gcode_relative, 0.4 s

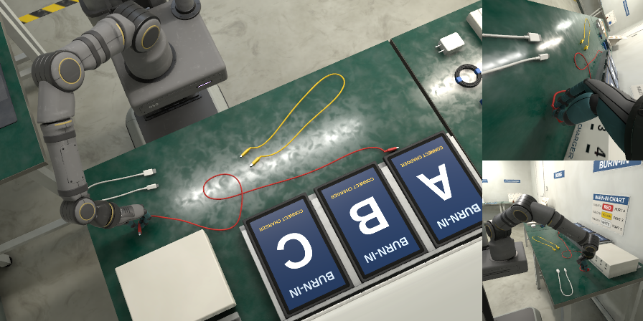R 475 -204 812, 23 -12 -97, -1 99 -12, 1, tips 14 32 104, 19 46 105, 8 46 105. Base. Camera 870 15 2081, -33 8 -94, 40 91 -7

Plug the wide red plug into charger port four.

G91 G1 X-4.9 Y-0.3 Z-12.1 A2.5 B-0.2 C-0.2 S4.7
M100 (thumb) -2.0 -26.5 9.5
M100 (index) 2.4 17.8 4.0
M100 (middle) 0.9 16.6 4.7
